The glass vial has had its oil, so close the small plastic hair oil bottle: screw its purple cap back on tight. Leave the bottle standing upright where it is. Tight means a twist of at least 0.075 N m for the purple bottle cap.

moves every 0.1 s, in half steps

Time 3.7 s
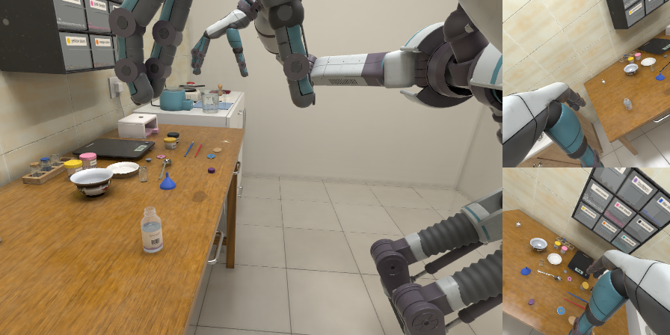C522 R479514485500600500400500507119t521487652i530630654m506630655e557517568 L493506322500600500600500493119t521513652i530370654m506370654e585529270

hold
Li499500500m500502500
Li497500500m500524498
Li494500500m500554482
Li493500499m502566454
Lm503547449
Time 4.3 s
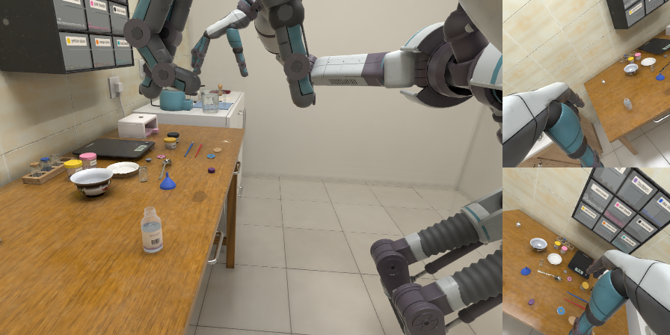C522 R479514485500600500400500507119t521487652i530630654m506630655e557517568 L493506322500600500600500493095t521514652i524372654m506426634e585529270

Lm502520464
hold
Lm500501492
Li499501500m500500494
L495502509t500497501i499504501e501492497
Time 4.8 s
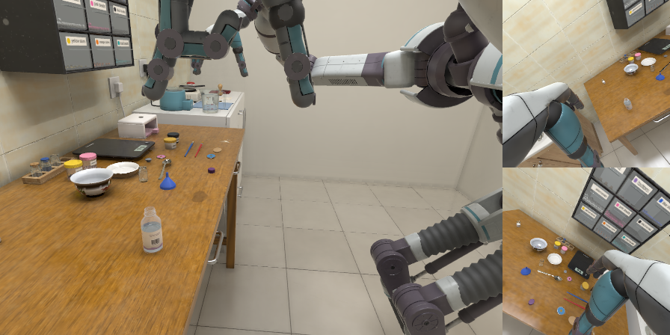C522 R479514485500600500400500507119t521487652i530630654m506630655e557517568 L493506322500600500600500493083t521514652i522376654m508446594e585529270

L488508521t500493501i500506500m500500499e500482496
L481514538t500490501i500507499e485490505
L475522554500502500500t500489500i500508499e465508519
L468528573t500490500i500508499e459504520
L465534588500502500500t500490500i500509500e453502523
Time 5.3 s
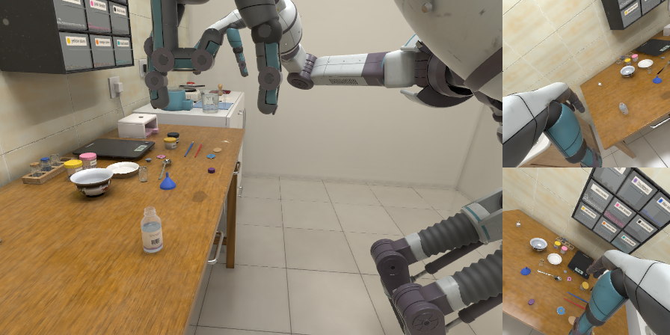C522 R479514485500600500400500507119t521487652i530630654m506630655e556517568 L488510333501600500600499492062t522500653i521389654m508446593e579528272

L464536601501502502500t500490500i500510495
L466540614t500490499i501511490
L467544620501502502500t500490493i502510485
L465544621500502500500t502489485i503509486
L470542621500502500500t502490482i501503492e427520566
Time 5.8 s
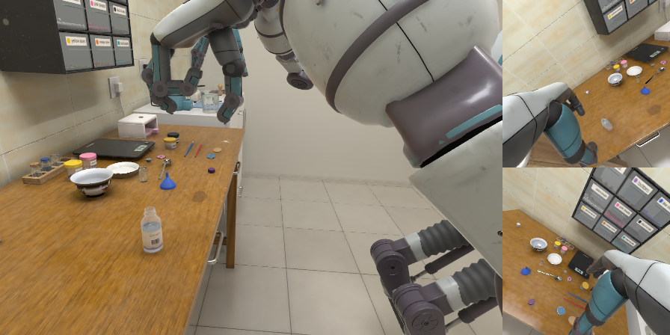C522 R479514485500600500400500507119t521487652i530630654m506630655e556517568 L479521363500600500600500491036t523482646i524407639m508446593e560535287

L477544622500502500500t502493487i501503496e441502553
L484544623501502502500t500495494i500503499e443506556
L486546622501502502500t500496498e442520568
L486550622501504502500i500502500
L486550622
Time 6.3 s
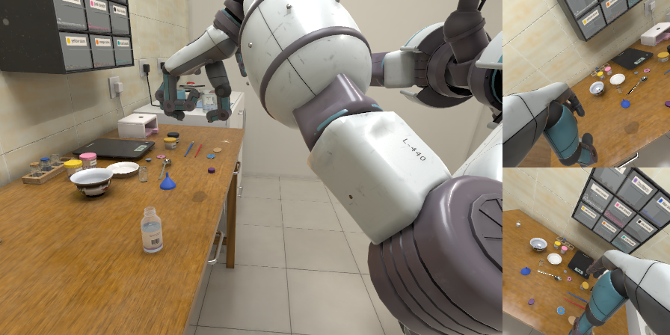C522 R479514485500600500400500507119t521487652i530630654m506630655e556517568 L474532392501600499599499489025t524474633i525411635m508446593e543539305

L494552621t500499500
L499552618500502500500
L500554615e465528579
L500558615501502502500e469526579
L500562611501502502500e475530577
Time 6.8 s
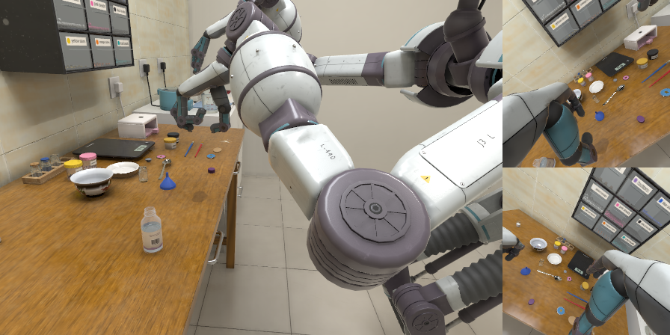C522 R479514485500600500400500507119t521487652i530630654m506630655e557517568 L473547426501600499599499487023t524472633i525411635m508446593e532547327

L502568606e481536576
L500570593501502502500e489536565
L501574581501504502500e497536555
L502574564e504536540
L503572547e509536527
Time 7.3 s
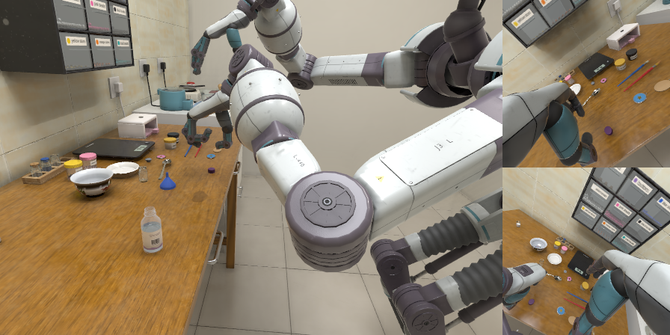C522 R479514485500600500400500507119t521487652i530630654m506630655e556517568 L473566450501600499599499485023t524472633i525411635m508446593e530556344

L503566530e513532514
L503558516
L502544508
L502534504502502499500
L500520500
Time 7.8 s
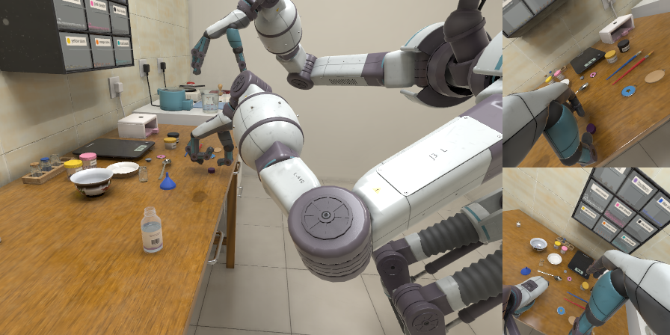C522 R479514485500600500400500507119t521487652i530630654m506630655e557517568 L474579455500600499599499485023t524472633i525411635m508446593e533562346

hold
hold
hold
hold
L501504502i500501500
L502510504t500497499i500503499m500500499
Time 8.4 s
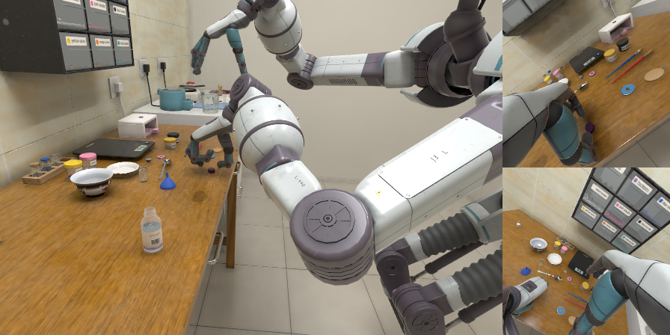C522 R479514485500600500400500507119t521487652i530630654m506630655e557517568 L474581455501600500599499484023t524472633i525412635m508446593e533563346

L502514504t500499500i500501500m501500500
L501518502t500496500i500504500
L499518503t500497500i500503500m500500499
L498516501t501492498i502509497m500500496
L498510501t500500501i500501500m499500500
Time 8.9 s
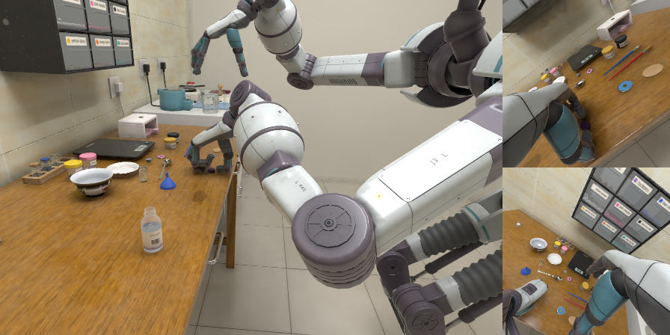C522 R479514485500600500400500507119t521487652i530630654m506630655e557517568 L474585456501600500599499484015t524467632i526418634m509446591e534565346

L500506500t500500501i500501500m500500501
L500504500i499496502m500500503
Lt500501500i499496502m500500501
hold
Li499496502
Lt500499500i500499502
Lt500496501i500503502
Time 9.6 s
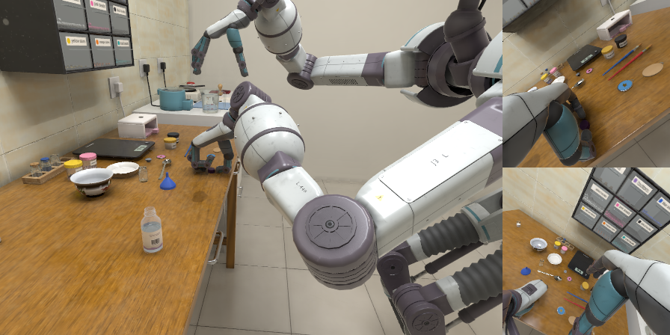C522 R479514485500600500400500507119t521487652i530630654m506630655e557517568 L474585456500600500599500484014t524467633i526418634m508446593e535566346

hold
Lt500496500i500504501
Lt500497500i501504501
Li501504501
Lt500502500i500500501
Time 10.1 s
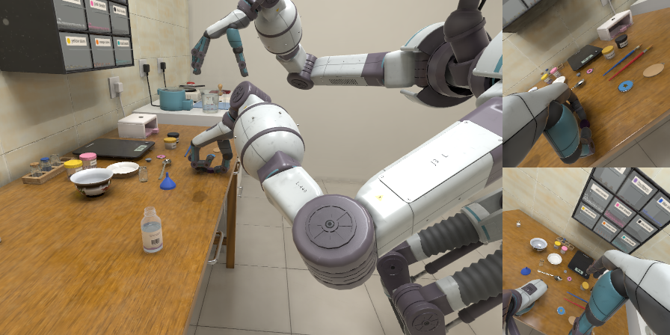C522 R479514485500600500400500507119t521487652i530630654m506630655e557517568 L474585456500600500599500484007t524462634i527423635m508446593e535565346

Lt500501499i500501500m500500499
Lt500499498i500502499m500501496
hold
Lt500496499i500503500m500500496
L502504499m500500496
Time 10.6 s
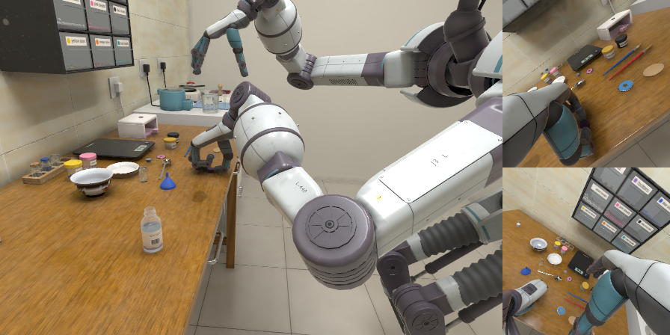C522 R479514485500600500400500507119t521487652i530630654m506630655e557517568 L474585456500600500599500484007t524462632i527424634m508447589e535565346

L502498499m500500496
L502492499500498500500m500500496
L499482498500490500500i501503499m500500496e490490507
L498472496498480501500i501504499m500499497e485486516
L497460490498466501500e484486527
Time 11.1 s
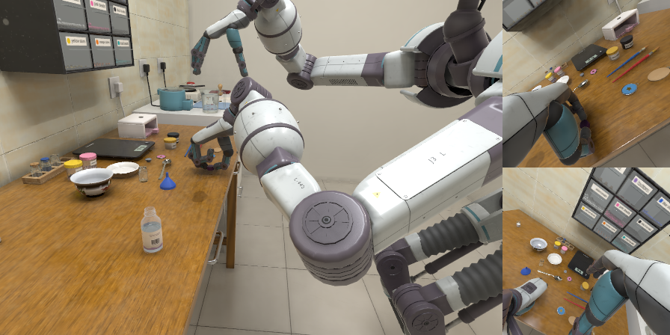C522 R479514485500600500400500507119t521487652i530630654m506630655e556518568 L474582455500600500600500492006t524462633i527425635m508446582e533564348

L499452479500454500500e483488535
L494444461500446500500e483486530
L492444446497444499500e474458510
L490452443497450499500e459402471
L489462441497458499500e453362443
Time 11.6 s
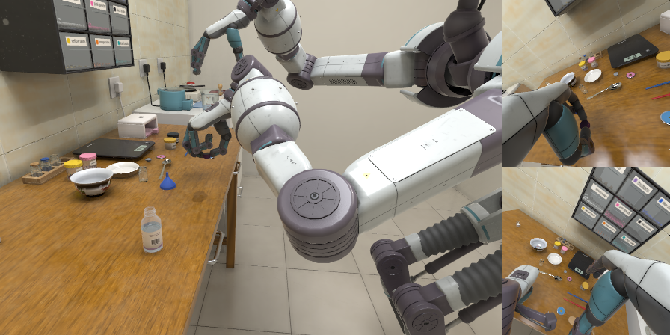C522 R479514485500600500400500507119t521487652i530630654m506630655e557517568 L472569445500600501593500536006t524462633i527425635m508445582e527554350

Rt500501500i500499500m500499500 L488466437497462499500e461354441
R503504492496502502500t500504501i500496501m500496500 L485464427499458498500t501497499i500503498m500499499e472352442
R507508483493504503500t500507501i500493501m500493500 L483460415499450498500e484346443
R514514469487506506500t500509501i500491501m500490500 L484462401499444498500e495350444
R521516456482510509500t500510500i500490500m500489500 L485464394499442498500e505364451
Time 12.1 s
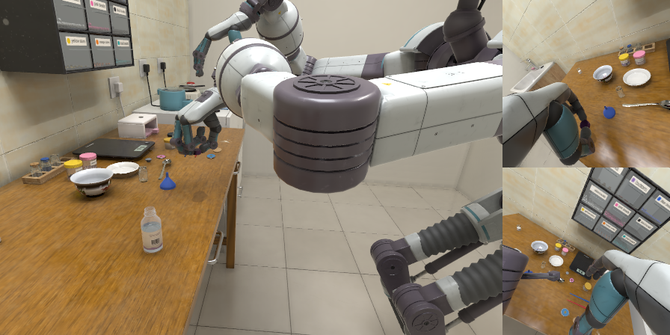C522 R480515481497600495401498510108t522494653i530621655m506623654e557520568 L469560425499600500571501570007t525462633i527425635m508444581e521516335

R527528445477512511500t500510500i500490500m500489500 L486470392501442497500e512384456
R529534435473514513500t500510500i500490500m500489500 L486476392501440497500e519402457
R532544424471514514500t500511500i500490500m500490500 L486484392499440498500e519420466
R535548412469516515500t500506500i500497500m500495500 L481486391499440498500e522430467
R537552402471516514500t500504500i500497500m500496500 L482490393498442496500e520444473
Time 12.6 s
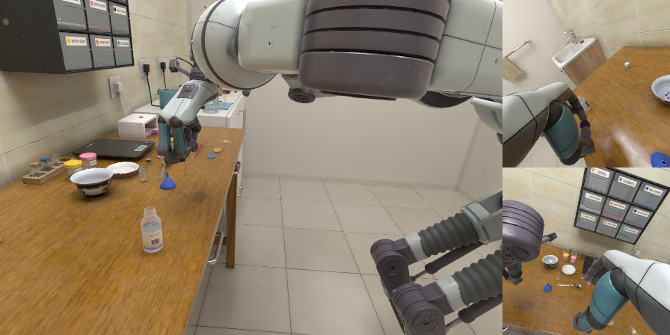C522 R487525462483595472403490524077t522509653i530607655m506607654e558533565 L465555397499600500525500597007t525462633i527425635m508444581e526492324

R532548396471514514500t500502500m500499500 L480492399499442498500e517448481
R531552394471514514500t500509500i500493500m500496500 L485502405499444498500e515458484
R528554393469516515500t500501500i500499500m500499500 L488506415499452498500e515458486
R524558393469516515500t500504500i500498500m500497500 L489512427497462499500e514464489
R515558393471514514500t500497500i500502500m500501500e483556433 L490514438498472501500e512468492
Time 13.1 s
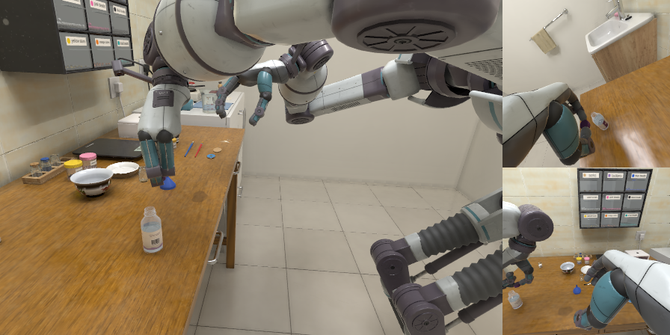C522 R494537433466581452410486541069t522514653i530603655m506604655e552553548 L461555373500600500480500598007t525462633i527425635m508444581e530480319

R509550412477512511500e482526453 L494516456499484498500e509478496
R504534438482508509500m500501500e477478480 L497512475500494500500e504486498
R502522457487506506500e463422507 L498510487e503492501
R499518465489506505500e452376516 L499508494e500496500
R499520465491504504500e448356507 L498510492
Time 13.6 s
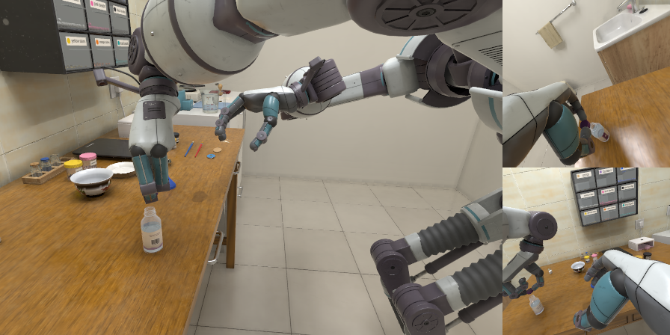C522 R495546416455569443415486551072t521512653i530604655m506605654e544543543 L460559366500600500472500596007t525462633i527425635m508444581e531477318

R499520465491504504500e449350491 L500512491
R494520465490504503500e451346472 L499510494
R492520464490506503500e452346452 L499506498
R491522467490506503500e459356438 L499508498
R490522465491506504500e465372422 L499508498
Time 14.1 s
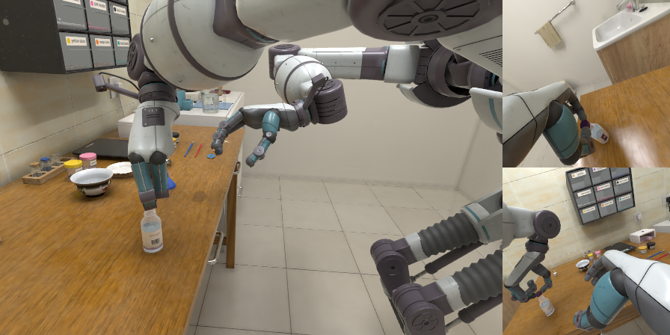C522 R493551406449560439418487556072t521512653i530604655m506605654e531505534 L460561365500600500472500596007t525462633i527425635m508444581e531478317

R492522464490506503500e470386415 L499508498
R485530454487508504500e470390383 L500506500
R472538442484510508500e472398354
R463542431480512510500e478424333
R456548428477514511500e483458335 L499502498
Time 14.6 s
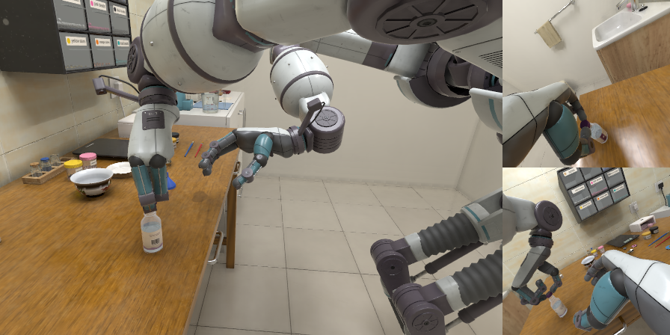C522 R487560393440547435423490563072t521512653i530604655m506605654e524479502 L460562365500600500472500596007t525462633i527425635m508444581e531478317

R450548429475516512500e489490343
R448546438475516512500e493514366
R448536447477514511500e499526396 Le500500500
R454528460482512509500e500530422 L499496503
R467526467485510505500e500532445
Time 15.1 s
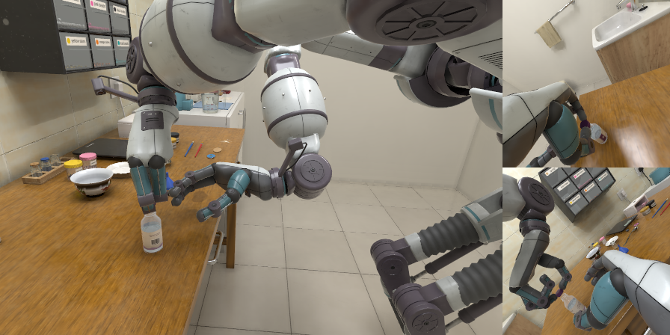C522 R473569378429525435432497573072t522512653i530604655m506605654e522482470 L459562365500600500472500596007t525462633i527425635m508444581e531479317

R474520475490506503500e501526460
R481518483496504500500e499520480
R490510494e499512494 L499500498
Re501500497 L500496500
R503502501500500500500
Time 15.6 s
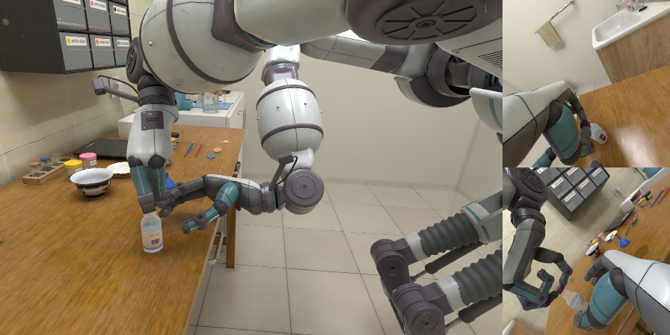C522 R468572374426521436434500575072t521512653i530604655m506605654e522486465 L459562365500600500472500596007t525462633i527425635m508444581e531479317

hold
hold
hold
R491502491t500504500i500498500m500496500
R484504481t500503500i500499500m500499500
